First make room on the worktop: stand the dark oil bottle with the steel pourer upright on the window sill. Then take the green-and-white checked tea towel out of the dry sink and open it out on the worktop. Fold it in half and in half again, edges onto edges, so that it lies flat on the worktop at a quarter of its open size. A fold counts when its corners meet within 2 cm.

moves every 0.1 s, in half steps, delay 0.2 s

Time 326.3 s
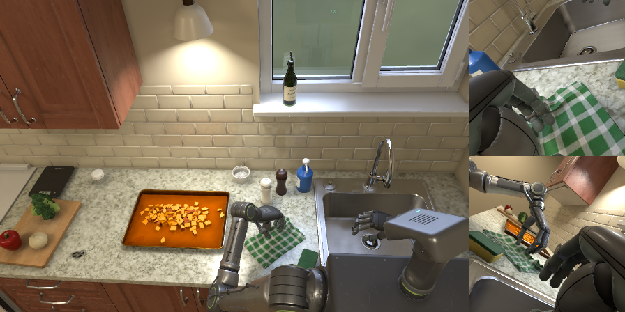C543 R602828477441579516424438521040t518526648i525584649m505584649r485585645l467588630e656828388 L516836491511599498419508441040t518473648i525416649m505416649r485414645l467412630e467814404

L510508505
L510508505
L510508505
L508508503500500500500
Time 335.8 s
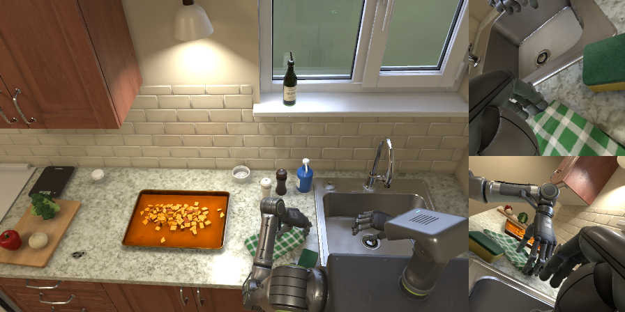C543 R602828477441579516424438521040t518526648i525584649m505584649r485585645l467588630e656828388 L535842490488599512402491482102t518504648i524384649m505384649r485384645l467384626e496822411

L505502485i502500501
L504502488
hold
Li502501500
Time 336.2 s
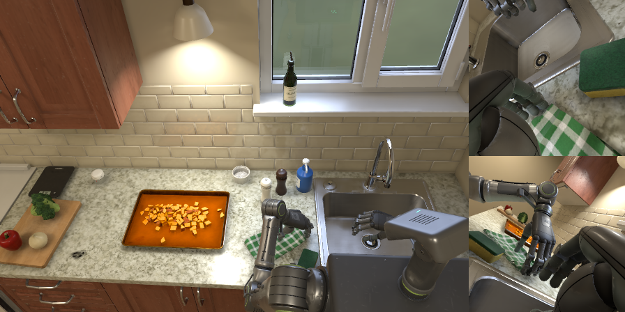C543 R602828477441579516424438521040t518526648i525584649m505584649r485585645l467588630e656828388 L536842488489599512402491482102t518504648i524384650m505384649r485384645l467384626e497823409

Li502500500
Li502501500
Li502501500
L501494497500500500500
L501484497499500503500
L500468500
L500452500
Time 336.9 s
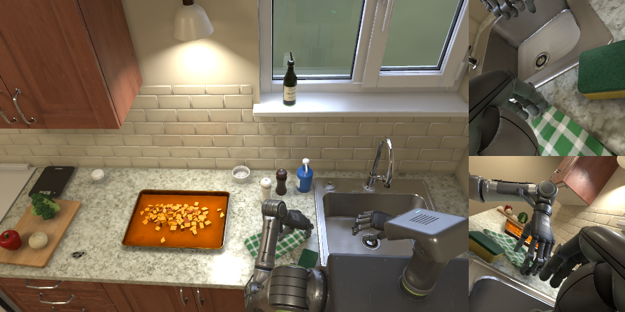C543 R602828477441579516424438521040t518526648i525584649m505584649r485585645l467588630e656828388 L536841488489599512402491482102t518504648i526384649m505384649r485384645l467384626e497823409

L495442498500498500500i499500500
L480440493499494498500
L460444485496488495500
L432456474495480491500
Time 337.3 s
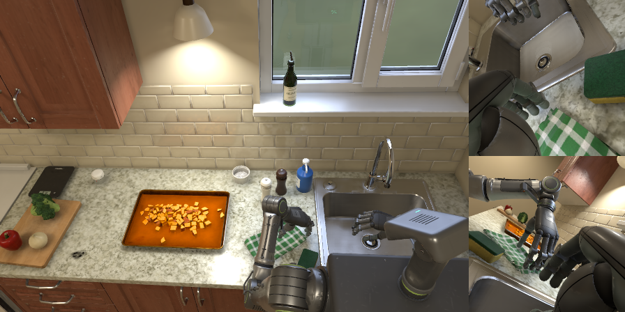C543 R602828477441579516424438521040t518526648i525584649m505584649r485585645l467588630e656828387 L536834488488599512402490482102t518504648i526385649m505384649r485384645l467384626e494821413

L408466467491472488500
L393472461491468486500
L389474461491466486500
L396476463491468486500
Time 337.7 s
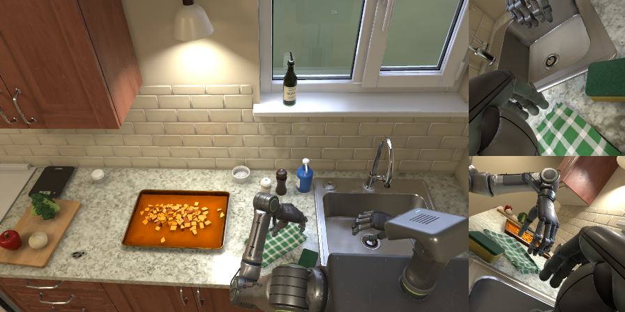C543 R602828477441579516424438521040t518526648i525584649m505584649r485585645l467588630e656828387 L525827484491599508405494471102t518504648i525385649m505384649r485384645l467384626e474816410

L407480465491472488500
L429484471494478489500
L452488480495484493500
L474492488
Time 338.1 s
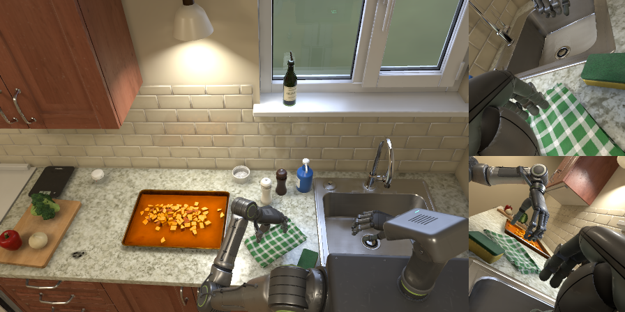C543 R602828477441579516424438521040t518526648i525584649m505584649r485585645l467588630e657828387 L508823478498600502411499455102t518504648i525385649m505384649r485384645l467384626e451805400

hold
hold
hold
hold
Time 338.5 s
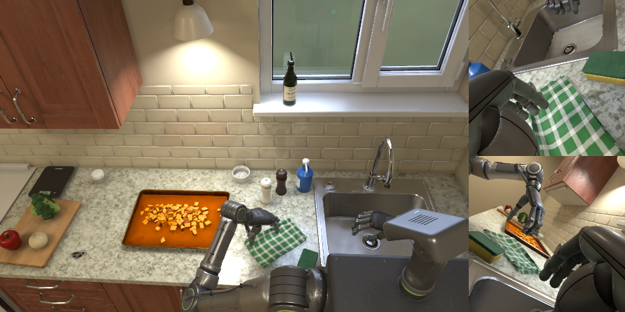C543 R602828477441579516424438521040t518526648i525584649m505584649r485585645l467588630e657828388 L503822476500600500413500450102t518504648i525385649m505384649r485384645l467384626e446802397

L499498498t500499500i500502500m500502500r500502500l500502501
L496500500501500497500t500496500i500505500m500506500r500505500l500505502
L494502502t500492500i500508500m500509500r500508500l500507503
L491506504500500496500t500490500i500509500m500510500r500510500l500509503
L489508506500498496500t500490500i500510500m500510500r500510500l500509502
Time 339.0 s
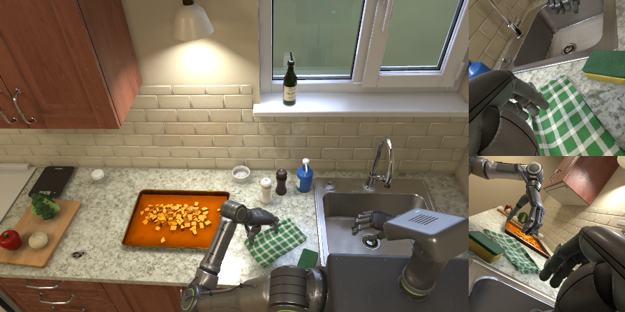C543 R602828477441579516424438521040t518526648i525584649m505584649r485585645l467588630e657828388 L503823477501600500413501450095t518501649i525389650m505388649r485387645l467387628e446802397

L488508507500498496500t500491500i500510500m500511500r500511500l500509501
L486510508500498494500t499491500i500511500m500511500r500511500l500509500
L482510509500498494500t500491500i500511500m500511500r500511500l500510500
L478512510499498492500t500491500i500511500m500511500r500510500l500510500
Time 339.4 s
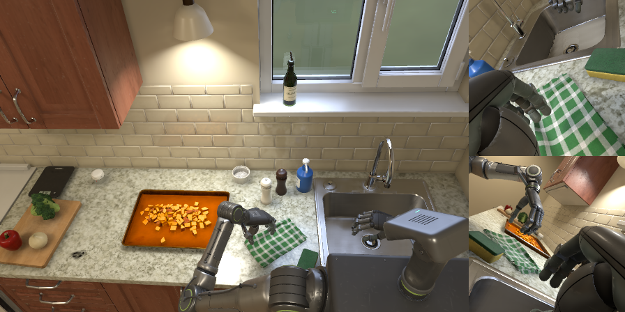C543 R602828477441579516424438521040t518526648i525584649m505584649r485585645l467588630e657828388 L501824478503600500414503449069t518489649i525401649m505402649r485401645l467400630e444801396

L476514511501498491500t500491500i500511500m500511500r500510500l500510500
L476514511501498491500t500491500i500511500m500510500r500511500l500510500
L476514511501498491500t500490500i500511500m500510500r500511500l500511500
L478514510t500489500i500507500m500506500r500511500l500507500
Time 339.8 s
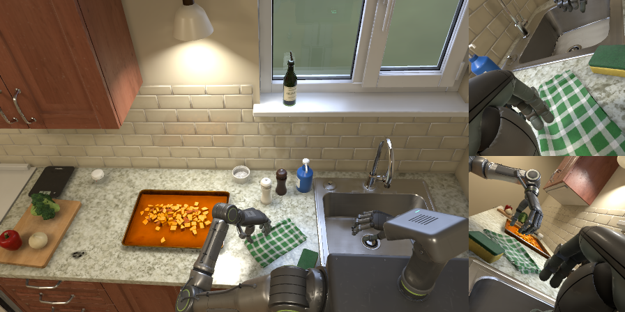C543 R602828477441579516424438521040t518526648i525584649m505584649r485585645l467588630e657828388 L497827480508600500415507448044t518478649i525416650m505416649r485414645l467413630e442799394

L482514509500500494500t500489500i500507500m500506500r500506500l501505500
L486514508500500496500t500497499i500503499m500502499r500504500l501504500
L489512506500500496500t500494498i500506499m500504499l500503500
L491510505500498496500t500497500i500501500m500502500
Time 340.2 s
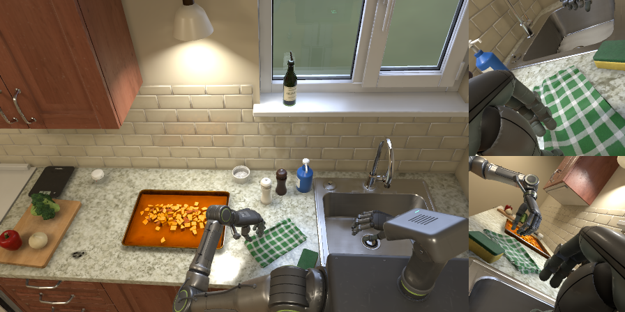C543 R602828477441579516424438521040t518526648i525584649m505584649r485585645l467588630e657828388 L494829482512599499415510448021t518465649i525426650m505425649r485426645l467422630e441799394

L493510503t500497500i500501500m499500500
L494510502t500494499i499502499m500501500
L496510500t500499500i500499500
L497510499499500498500m500501500
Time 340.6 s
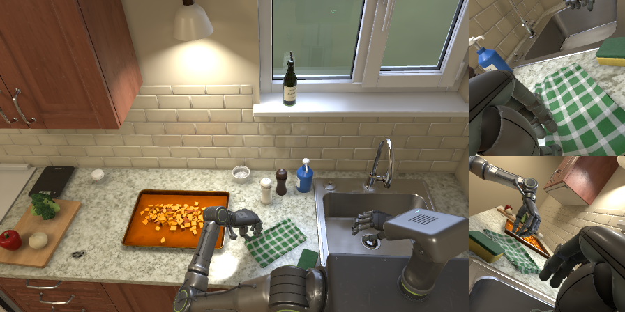C543 R602828477441579516424438521040t518526648i525584649m505584649r485585645l467588630e657828388 L492831483515599500416513447015t518461648i525429649m505427649r485427645l467425630e441799393

L499510498
L500510500
L500510500502500499500
L500510500
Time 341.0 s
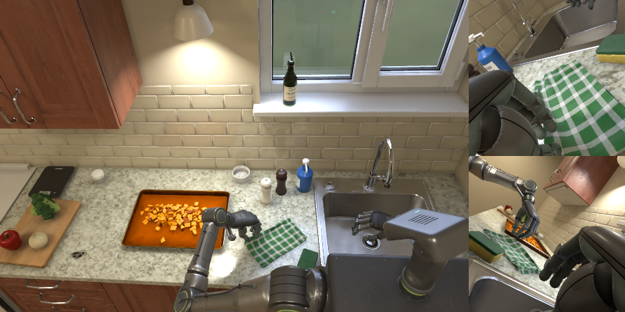C543 R602828477441579516424438521040t518526648i525584649m505584649r485585645l467588630e657828388 L492834483516599499416513447014t518460648i525428649m505428649r485427645l467425630e442799393

L501510497
L501510497
L503510497
L501510497
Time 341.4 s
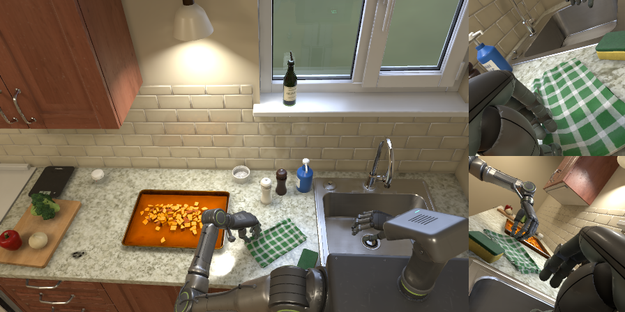C543 R602828477441579516424438521040t518526648i525584649m505584649r485585645l467588630e657828388 L492836484516599500416514447014t518460648i525428649m505428649r485427645l467425630e442800392

L501510497
L501510497
L501510497
L502508499
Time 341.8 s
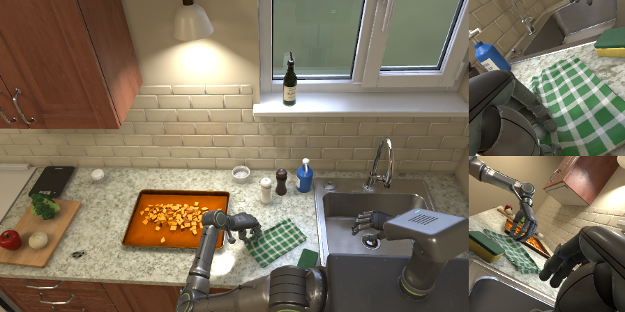C543 R602828477441579516424438521040t518526648i525584649m505584649r485585645l467588630e657828388 L491838484516599500416514447014t518460648i525428649m505428649r485427645l467425630e443801392

L502506499
hold
hold
L503498497
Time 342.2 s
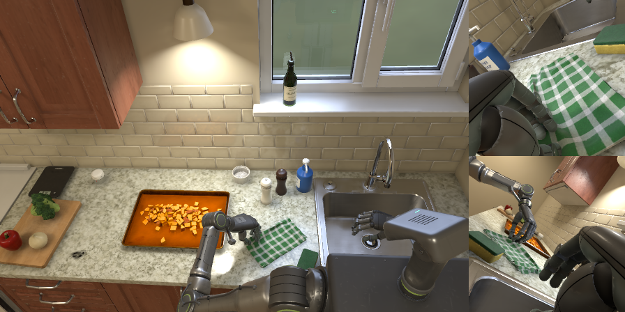C543 R602828477441579516424438521040t518526648i525584649m505584649r485585645l467588630e657828388 L491840484516599500416514447014t518460648i525428649m505428649r485427645l467425630e444802392

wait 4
L501500497
L501504497
L501508497
L501510497
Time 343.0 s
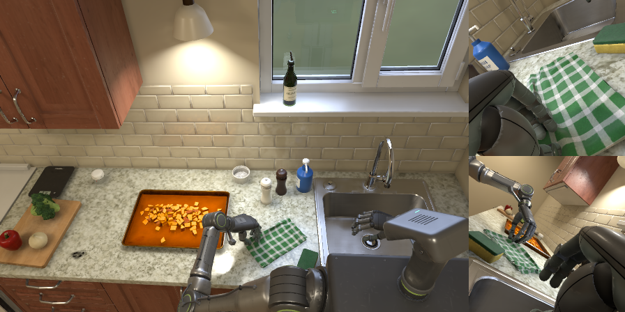C543 R602828477441579516424438521040t518526648i525584649m505584649r485585645l467588630e657828388 L492840484516599500416514447014t518460648i525428649m505428649r485427645l467425630e444802392

L501510497
L501508497
L504508499
L501498497
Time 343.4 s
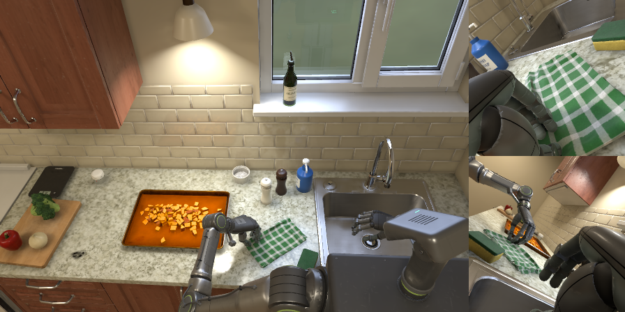C543 R602828477441579516424438521040t518526648i525584649m505584649r485585645l467588630e657828388 L491842484516599500416514447014t518460648i525428649m505428649r485427645l467425630e445803391

hold
Lt500502500
hold
hold
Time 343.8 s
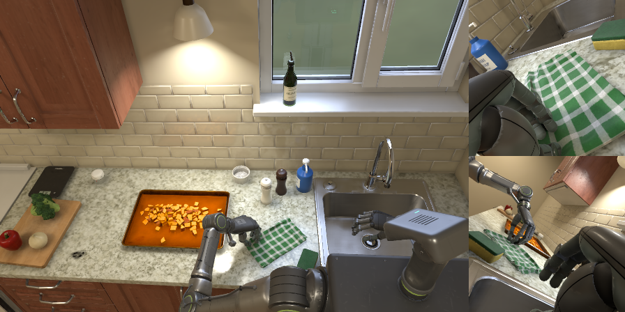C543 R602828477441579516424438521040t518526648i525584649m505584649r485585645l467588630e657828388 L491842484516599500416514447014t518460648i525428649m505428649r485427645l467425630e445803391

Lt499502501
Lt499504501i500498500m500498500r500498500l500499500
L504498500499500503500t499508501i500495500m500494500r500495500l500495500
L507500502498500505500t499513500i500492500m500491500r500492500l500492500
L510500503498500505500t500517500i500490500m500490500r500490500l500490500
L510500503498500505500t500519500i500489500m500490500r500489500l500489500
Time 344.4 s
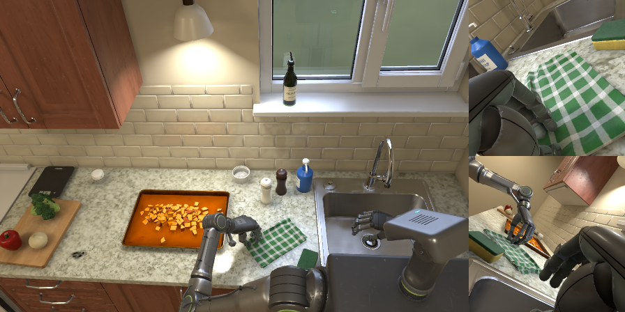C543 R602828477441579516424438521040t518526648i525584649m505584649r485585645l467588630e657828388 L492842484516599499416513447021t518463648i525425649m505424649r485424645l467422630e446803392

L510500503497500503500t500521499i500489500m500489500r500489500l500489500
L509500501497500503500t500521499i500489500m500489500r500489500l500489500
L509500501497500503500t500521499i500489500m500489501r500489500l500490500
L509500501t500519499i500489500m500489500r500489500l501491500
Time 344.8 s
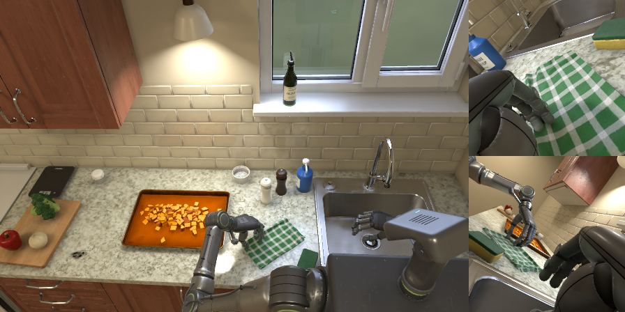C543 R602828477441579516424438521040t518526648i525584649m505584649r485585645l467588630e657828388 L493842485513599498416510447054t518483647i525411649m505411649r485410645l467407630e447804394

L508500503499500503500t501517498i500489500m500489500r500490500l501490499
L508500503t501515498i500490500m500489500r500490499l500491498
L508500503t501513499i500490500m500489500r500489499l500491497
L509498501499500503500t500509499i500490500m500490500r500489500l500492496
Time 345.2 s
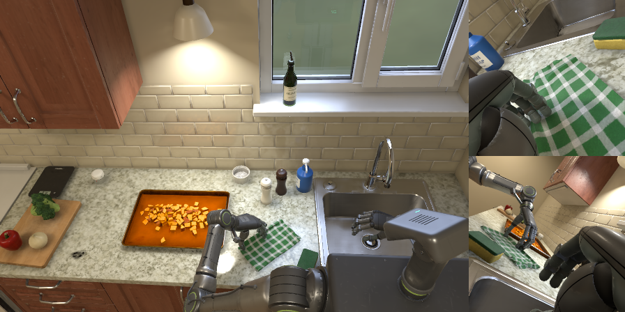C543 R602828477441579516424438521040t518526648i525584649m505584649r485585645l467588630e656828388 L494842485511599496415507447091t518505646i525396649m505396649r485396645l467393630e449805396

L509498501t500508499i500490500m500490500r500490500l500491496
L509498501t500508498i500489500m500489500r500491500l500492496
L510500503t499501501r500492500l499492496
L510502503t499494503
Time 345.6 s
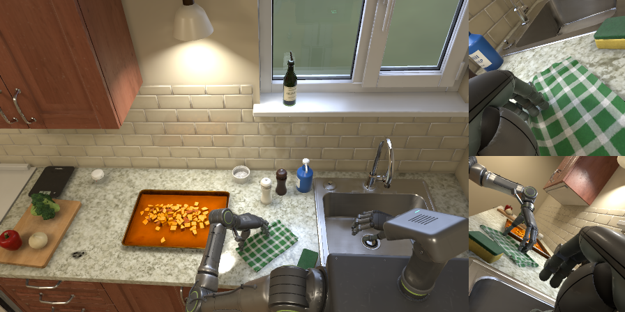C543 R602828477441579516424438521040t518526648i525584649m505584649r485585645l467588630e657828388 L495842486510599496415506447114t519518644i525382649m504383649r485382645l468384626e450806397

L510502503t499492503l499496498
L510502503t500492503
L510502503t500492503
L510502503500500500500t500492503
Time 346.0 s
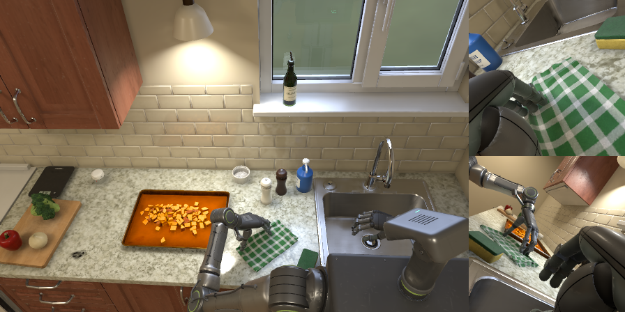C543 R602828477441579516424438521040t518526648i525584649m505584649r485585645l467588630e657828388 L496843486510599495415506447114t518517645i526377649m504377649r485376645l467379624e452807398

L510500503t500492503
L510500503t500492503
Lt500493502
L509502501502500499500t500493502
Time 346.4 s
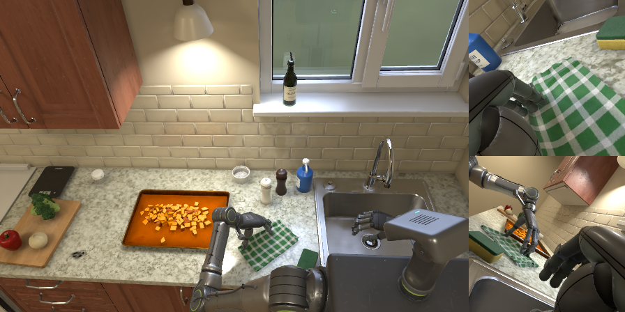C543 R602828477441579516424438521040t518526648i525584649m505584649r485585645l467588630e657828388 L497842487509599495415505447114t518513647i526377649m504377649r485376645l467378623e453807399

L509502501
L510500503
L510500503
L510500503
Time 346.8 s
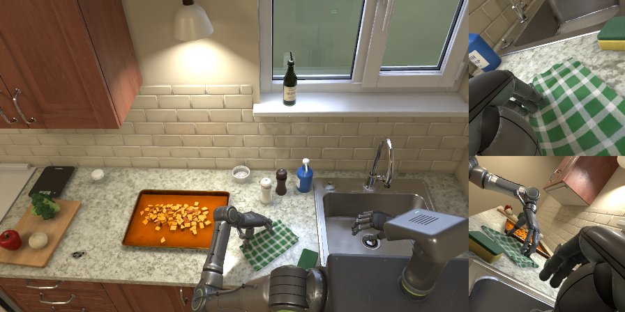C543 R602828477441579516424438521040t518526648i525584649m505584649r485585645l467588630e657828388 L498842488508600495415504447114t518511647i526377649m504377649r485376645l467378623e454808400

L510500503t500496501
L510500503
L510500503t500497501
L510500503
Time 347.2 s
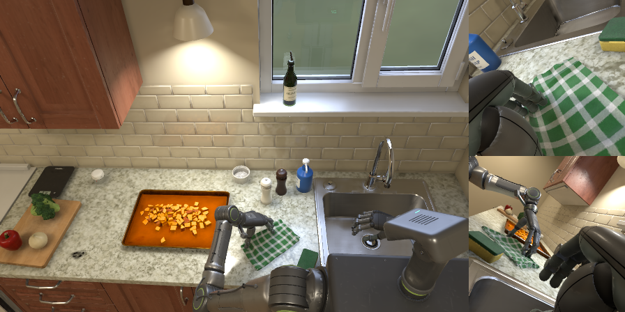C543 R602828477441579516424438521040t518526648i525584649m505584649r485585645l467588630e657828388 L500842489508600495415504447114t518510648i526377649m504377649r485376645l467378623e455808401

L510500503t500497501
L510500503500500500500t500497501
hold
L510500503
